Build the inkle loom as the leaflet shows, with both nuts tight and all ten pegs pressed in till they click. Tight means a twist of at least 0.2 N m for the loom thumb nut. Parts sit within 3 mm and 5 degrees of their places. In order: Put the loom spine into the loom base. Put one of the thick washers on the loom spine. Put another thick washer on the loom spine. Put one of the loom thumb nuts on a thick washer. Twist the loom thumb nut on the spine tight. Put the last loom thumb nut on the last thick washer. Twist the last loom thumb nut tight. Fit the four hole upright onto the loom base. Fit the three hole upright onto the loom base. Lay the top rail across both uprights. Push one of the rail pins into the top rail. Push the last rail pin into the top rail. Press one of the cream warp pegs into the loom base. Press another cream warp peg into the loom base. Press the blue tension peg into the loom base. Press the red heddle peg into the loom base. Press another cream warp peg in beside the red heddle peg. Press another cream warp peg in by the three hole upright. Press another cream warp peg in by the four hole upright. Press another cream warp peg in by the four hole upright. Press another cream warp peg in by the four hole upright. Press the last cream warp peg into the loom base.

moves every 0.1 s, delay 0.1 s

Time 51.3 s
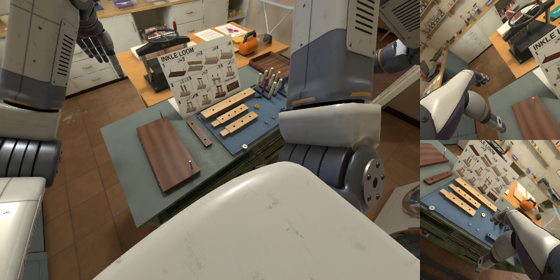C555 R598579352500600500439500579096t515488623i521606624m504606625r487607622l472604602e544497338 L428557359500600500561500421096t515512623i521394624m504394625r487393622l472396602e417558278

hold
R500497500 L500497500
R500490500e500491500 L500490500e500490500
R500481500e500482500 L500481500e500481500
R500475500e500476500 L500474500e500475500
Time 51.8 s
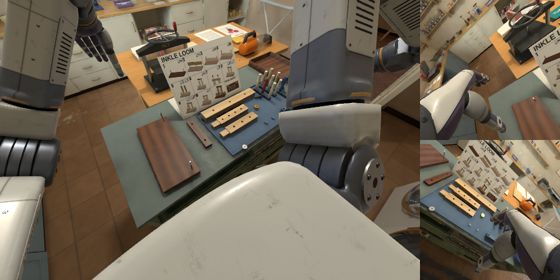C555 R598578352500600500439500579096t515488623i521606624m504606625r487607622l472604602e544498338 L428556359500600500561500421096t515512623i521394624m504394625r487393622l472396602e417559278

R500473499e499475499 L500473499e501474501
R500474500e499476499 L500474500e501475500
R500479500e501478500 L500480500e500479500
R500488500e502483502 L500488500e499486499
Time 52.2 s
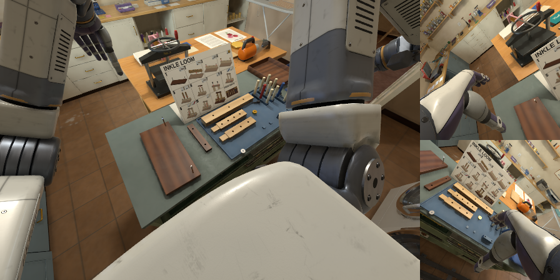C555 R598577353500600500439500579096t515488623i521606624m504606625r487607622l472604602e543498338 L428555359500600500561500421096t515512623i521394624m504394625r487393622l472396602e417558279

hold
hold
L500501501
hold
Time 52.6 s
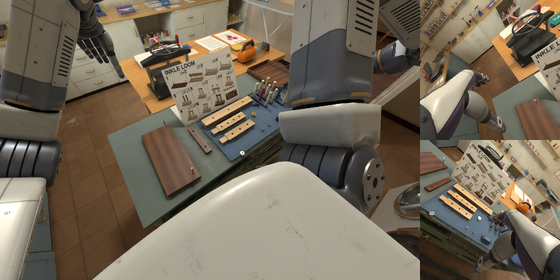C555 R598579352500600500439500579096t515488623i521606624m504606625r487607622l472604602e544497339 L428557359500600500561500421096t515512623i521394624m504394625r487393622l472396602e417558278

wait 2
R500500500
R501501501499500499500
R502503501499500497500
R503504500498501495500
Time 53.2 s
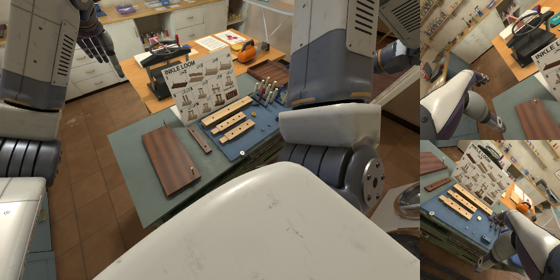C555 R598579352500600500439500579096t515488623i521606624m504606625r487607622l472604602e544497339 L428557359500600500561500421096t515512623i521394624m504394625r487393622l472396602e417558278

R504506500498501494500
R506507500497501493500
R508508500497501491500
R509509499496501489500
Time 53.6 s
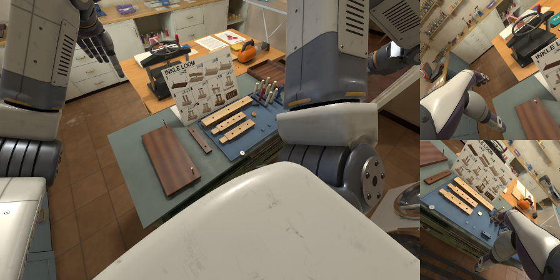C555 R600581352508600497440507580096t515488623i521606624m504606625r487607622l472604602e541499340 L428557359500600500561500421096t515512623i521394624m504394625r487393622l472396602e417558278

R510509499495501488500
R511510498494501486500
R513510498494501485500e482514507
R514511497493501484500e482515506
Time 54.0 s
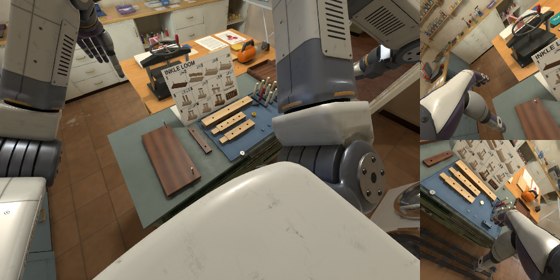C555 R604585352522597491443520580096t515488623i521606624m504606625r487607622l472604602e536505343 L428557359500600500561500421096t515512623i521394624m504394625r487393622l472396602e417558278

R516510495493501482500
R518509494492501480500
R519508493491501479500
R519507492490501478500e477527507
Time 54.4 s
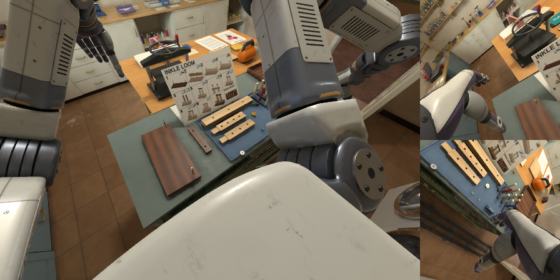C555 R612589349547586480453543577096t515488623i521606624m504606625r487607622l472604602e528512346 L428557359500600500561500421096t515512623i521394624m504394625r487393622l472396602e417558278

R520505491490500477500
R521502489490500476500
R522500487488500475500
R521497487487499474500e476539502
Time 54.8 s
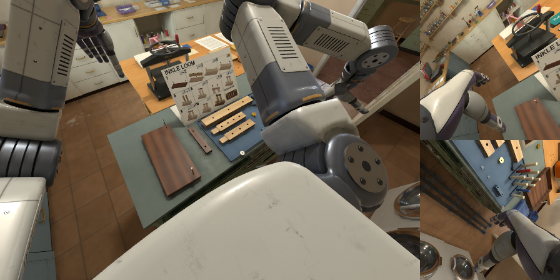C555 R622590345571564469471565570096t515488623i521606624m504606625r487607622l472604602e519524349 L428557359500600500561500421096t515512623i521394624m504394625r487393622l472396602e417558278

R520494486487499472500e477542500
R518490485487499471500e477544497
R516486484485498470500e479550495
R513483483484498470500e481551492
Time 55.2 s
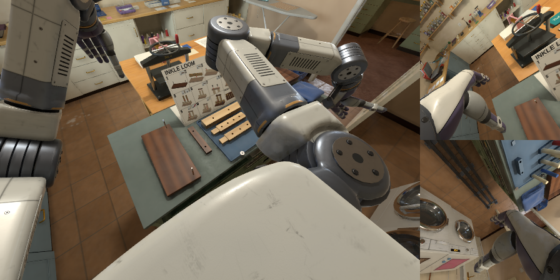C555 R631586339588527462499583556096t515488623i521606624m504606625r487607622l472604602e510541349 L428557359500600500561500421096t515512623i521394624m504394625r487393622l472396602e417558278

R511478484484498469500e482553489
R506477484484497468500e484555485
R502474486482496467500e486557481
R496472486481497466500e488559476
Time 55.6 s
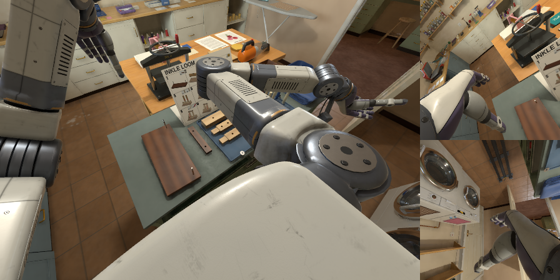C555 R636576333591479464535586538096t515488623i521606624m504606625r487607622l472604602e503562345 L428557359500600500561500421096t515512623i521394624m504394625r487393622l472396602e417558278

R491469488482496465500e491559472
R485469489481495465500e494557468
R479469489480495464500e497556465
R472470491479495463500e500554460
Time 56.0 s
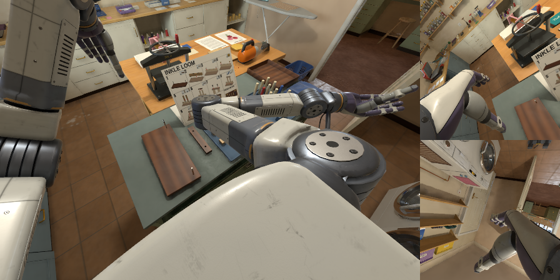C555 R632562328570432480571567521096t515488623i521606624m504606625r487607622l472604602e499586334 L428557359500600500561500421096t515512623i521394624m504394625r487393622l472396602e417558278

R465473493480494463500e503552456
R458476495479493462500e506549451
R455478504480492461500e512543456
R456477523482490460500e520530475
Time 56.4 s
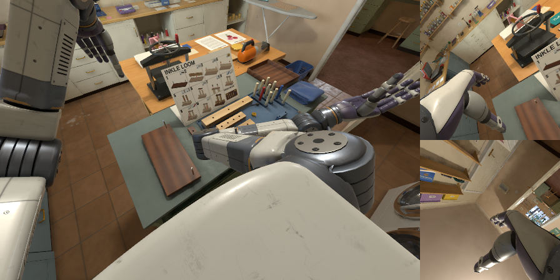C555 R616549327527404509595528515096t515488623i521606624m504606625r487607622l472604602e500607316 L428557359500600500561500421096t515512623i521394624m504394625r487393622l472396602e417558278

R458478544485489461500e528517499
R458481558487488461500e533510513
R455487560488487460500e536507518
R452495556488486459500e538505517
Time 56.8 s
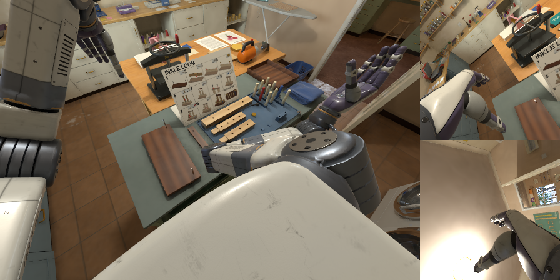C555 R596541342471409529594480528096t515488623i521606624m504606625r487607622l472604602e509616312 L428557359500600500561500421096t515512623i521394624m504394625r487393622l472396602e417558278

R451503550487485457500e541505516
R463509540482490457500e555511508
R488509526478501461500e568518495
R509504514477511466500e577520483
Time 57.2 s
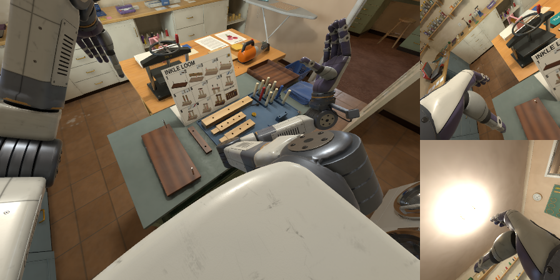C555 R576543361422446532562440551096t515488623i521606624m504606625r487607622l472604602e525618318 L428557359500600500561500421096t515512623i521394624m504394625r487393622l472396602e417558278

R517498507480516470500e577514477
R513497505483516470500e574508474
R501509502484509465500e568502471
R487530496484498458500e562498469
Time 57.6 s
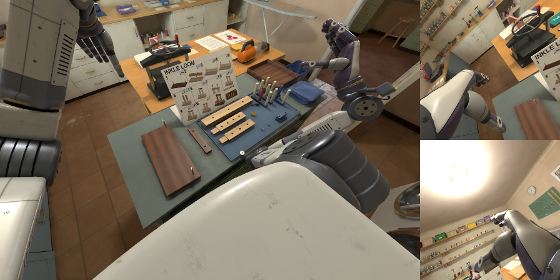C555 R579546367416496555543432560096t515488623i521606624m504606625r487607622l472604602e555625310 L428557359500600500561500421096t515512623i521394624m504394625r487393622l472396602e417558278

R468536495489485452500e554490479
R452517505500478454500e543481504
R442494515511474460500e531473526
R440484518516475466500e522470535
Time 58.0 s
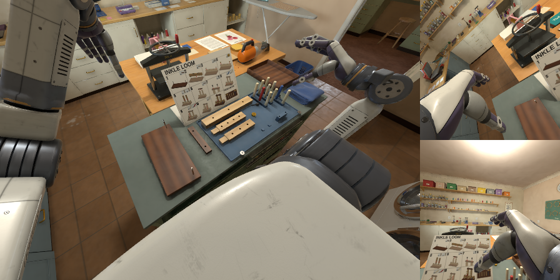C555 R571558365424548544498430571096t515488623i521606624m504606625r487607622l472604602e577621303 L428557359500600500561500421096t515512623i521394624m504394625r487393622l472396602e417558278

R441485514517475469500e519468535
R446490509517476470500e517467532
R452495505516477471500e516467528
R457499503515478472500e515466525
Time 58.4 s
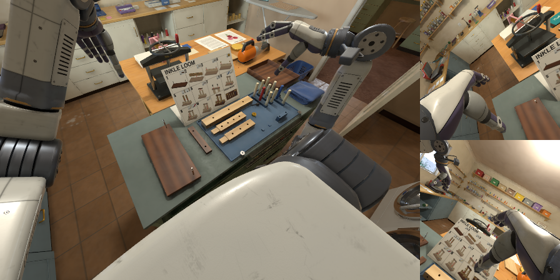C555 R546555371443576532437435542096t515488623i521606624m504606625r487607622l472604602e586609316 L428557359500600500561500421096t515512623i521394624m504394625r487393622l472396602e417558278

R463504502514479473500e514466522
R468508502513479473500e513465520
R473511501511480475500
R479514501509481476500
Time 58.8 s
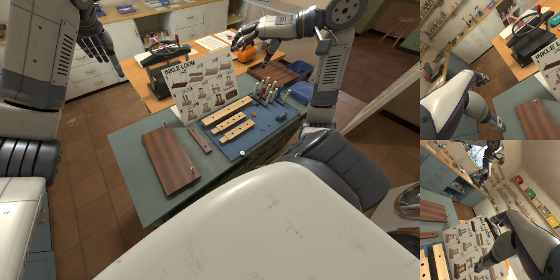C555 R532557372466588534408462508096t515488623i521606624m504606625r487607622l472604602e592595325 L428557359500600500561500421096t515512623i521394624m504394625r487393622l472396602e417558278

R485516500508482476500
R491518501507483478500
R496519501506484479500
R499520501504485481500
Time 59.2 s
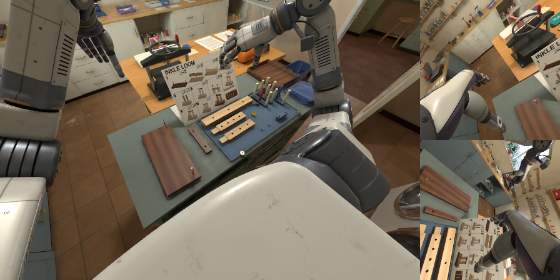C555 R526564372488591539402495480096t515488623i521606624m504606625r487607622l472604602e597580330 L428557359500600500561500421096t515512623i521394624m504394625r487393622l472396602e417558278

R498523500500488484500
R491529498496492490500
R483534495492496496500e500498501
R477537493490499501500e497504501
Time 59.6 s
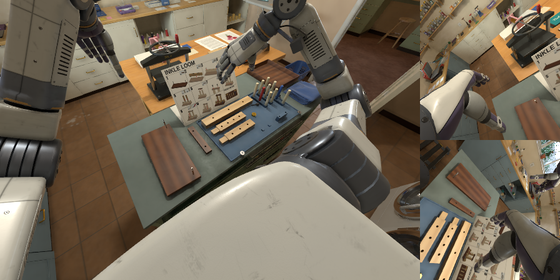C555 R525574372502592539408517464096t515488623i521606624m504606625r487607622l472604602e600572331 L428557359500600500561500421096t515512623i521394624m504394625r487393622l472396602e417558278

R477537491489500502500e498505500
R478535489489501502500e497507500
R481532488490501502500e497506500
R483530488490501501500e497504501
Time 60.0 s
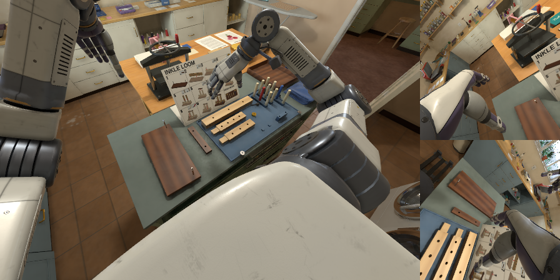C555 R516588368501597525409511461096t515488623i521606624m504606625r487607622l472604602e599573331 L428557359500600500561500421096t515512623i521394624m504394625r487393622l472396602e417558278

R485529488491501501500e498505500
R486526489492501501500e498504500
R489523489493501501500e499504499
R491520490494501501500e498503500
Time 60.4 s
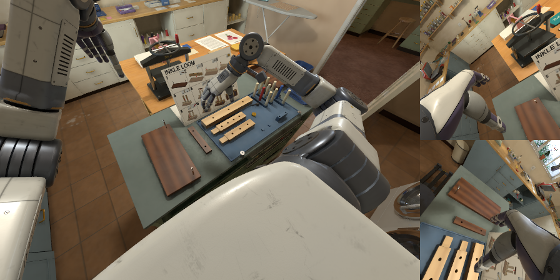C555 R510600363500599512408505461096t515488623i521606624m504606625r487607622l472604602e598575332 L428557359500600500561500421096t515512623i521394624m504394625r487393622l472396602e417558278

R492518490494501500500e499503500
R493516491495501500500e499503500
R494513493496501500500e499502500
R496511494497501500500e500502499
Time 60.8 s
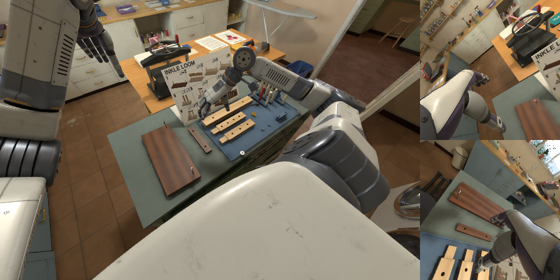C555 R507607359500600505407502462096t515488623i521606624m504606625r487607622l472604602e597576332 L428557359500600500561500421096t515512623i521394624m504394625r487393622l472396602e417558278

R497508495497501500500e501501499
R498506496
hold
hold
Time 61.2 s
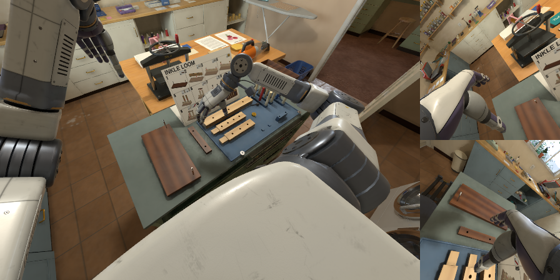C555 R505612356500600500407500463096t515488623i521606624m504606625r487607622l472604602e597577332 L428557359500600500561500421096t515512623i521394624m504394625r487393622l472396602e417558278

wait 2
Rr500497501
Ri501500500m501500500r500476499l501488505
Ri502500500m502500500r501442481l504457504
Rr502439455l507437481
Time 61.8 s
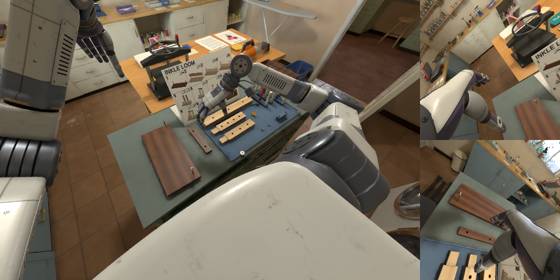C555 R505612356500600500407500463096t515488623i521606624m504606625r488600623l472602603e597577331 L428557359500600500561500421096t515512623i521394624m504394625r487393622l472396602e417558278

Ri502500500r503460449l506449455
Rl503477457
hold
Rr500499496l500500495
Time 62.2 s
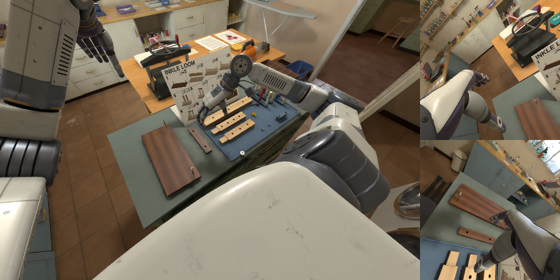C555 R505612356500600500407500463096t515488623i524605624m506606625r490539572l479538568e597577331 L428557359500600500561500421096t515512623i521394624m504394625r487393622l472396602e417558278

R498503500t500508501i500489501m500492500r500501496l500500496
R493511501500498500500t500512501i500485501m500488500
R486522501500495500500t500512501i500486500m500488500
R477536501500492500500t500512500i500489500m500488500
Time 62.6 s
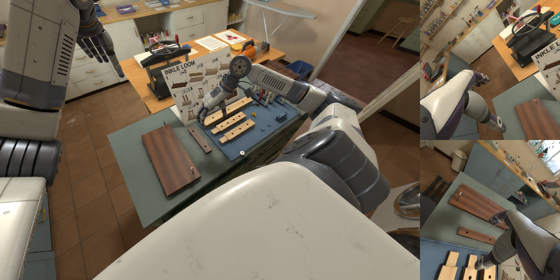C555 R504613356500600500407500463088t515495624i524595626m506600625r490540566l478539561e596579332 L428557359500600500561500421096t515512623i521394624m504394625r487393622l472396602e417558278

R470547502500489500500t500513500i500488500m500488500
R468553503500488500500t500513500i500489500m500488500
R470550504500489500500t500511500i500495500m500489500
R478539503500492500500t500504500i500497500m500495500
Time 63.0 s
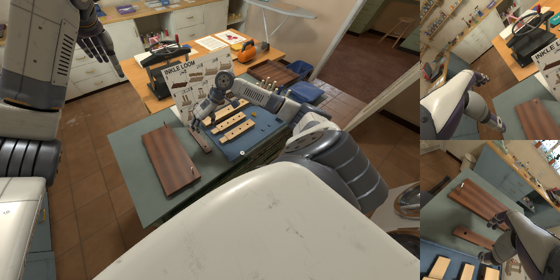C555 R493630357500600500413500450058t515510624i524581625m506585625r490540566l478539560e583592334 L428557359500600500561500421096t515512623i521394624m504394625r487393622l472396602e417558278

R485525502501494500500t500503500m500496500
R494512501i500497500
R498503500t500499500i500499500
Rt500503500i500498500m500498500
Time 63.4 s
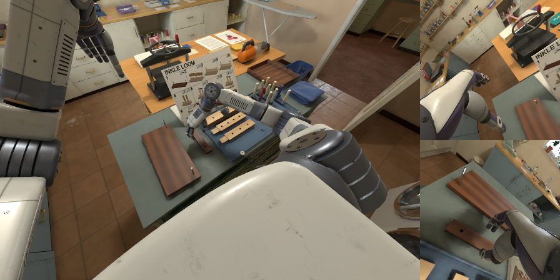C555 R487642358501600500418500443047t515515624i524578625m506578625r490540566l478539560e574598334 L428557359500600500561500421096t515512623i521394624m504394625r487393622l472396602e417558278

Rt500501500i500501500m501500500
R500500500
R500503500i500501500
R501507501
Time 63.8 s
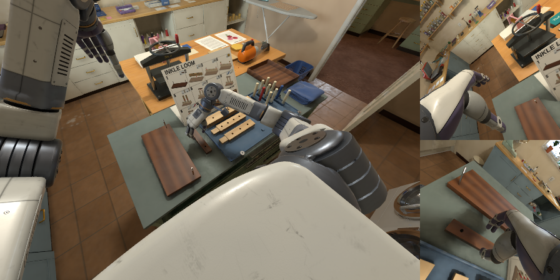C555 R487642358500600500418500443045t515517624i524577625m506577625r490540566l478539560e574599334 L428557359500600500561500421096t515512623i521394624m504394625r487393622l472396602e417558278

R502513501
R502518500
R501519499
R501518500
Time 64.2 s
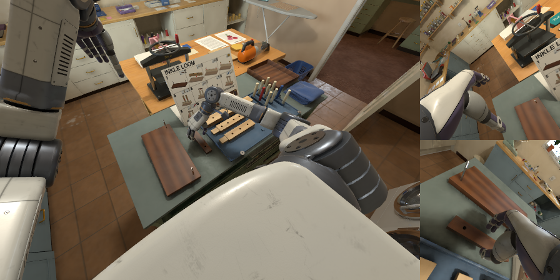C555 R487648358500600500418500443046t515516624i524578625m507577625r490540566l478539560e574600333 L428557359500600500561500421096t515512623i521394624m504394625r487393622l472396602e417558278

R500514501
R500511500
R500506500
hold
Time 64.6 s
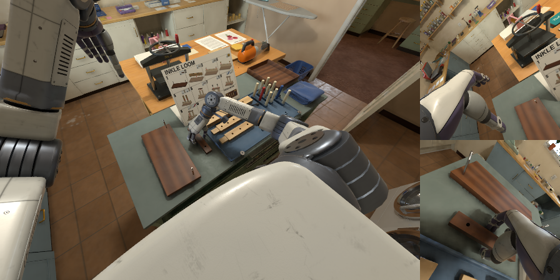C555 R487653358500600500418500443046t515516624i524578625m507577625r490540566l478539560e573602332 L428557359500600500561500421096t515512623i521394624m504394625r487393622l472396602e417558278

hold
Rt500502500i500498500m500497500
Rt500505500i500495500m500495500
Ri500495500
Rt500505500i500495500m500495500
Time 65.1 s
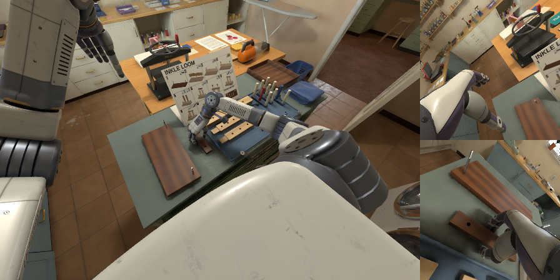C555 R487653358500600500418500443040t515519624i524574625m507574625r490540566l478539560e573602332 L428557359500600500561500421096t515512623i521394624m504394625r487393622l472396602e417558278

Rt500504500i500495500m500495500
Rt500504500i500495500m500495500
Rt500504500i500495500m500495500
Rt500502500i500499500m500499500
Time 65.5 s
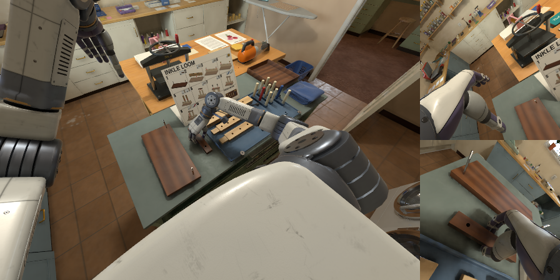C555 R487653358500600500418500443031t515523625i524569626m507569626r490540566l478539560e573602332 L428557359500600500561500421096t515512623i521394624m504394625r487393622l472396602e417558278

Rt501514496i499494498m499494497r500500498l501501498
Rt502526492i498489496m499489495r500500497
Rt503532489i498485496m499485494l501500497
Rt503530490i498485496r500500497l501500497
Ri499484496r500500497
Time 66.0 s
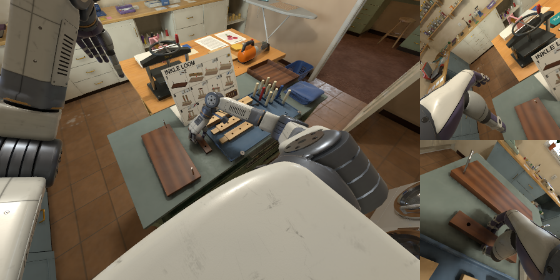C555 R487653358500600500418500443028t515525624i523568625m506568625r490540563l479540558e573602332 L428557359500600500561500421096t515512623i521394624m504394625r487393622l472396602e417558278

Rm499485494r500500497l500500498
Rt502530489r500500497l500500498
hold
R500498500r500501497l500501498 Lt500496501i500505501m500505500r500505500l500503502
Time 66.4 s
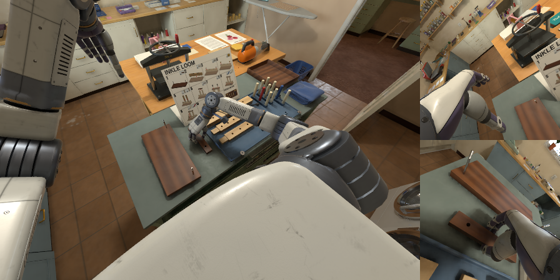C555 R487653358500600500418500443028t515525624i524568625m506568625r490540560l479539555e573602332 L428557359500600500561500421096t515512623i521394624m504394625r487393622l472396602e417558278

R500494500
R500488500 Li500507501m500505500r500505500l500503502
R501480500500501500500r499501499l500501498 Lt500493500i500506500m500505500r500505500l500504502
R506473500500504500500 L501503500500502500500t500494500i500505500m500505500r500505500
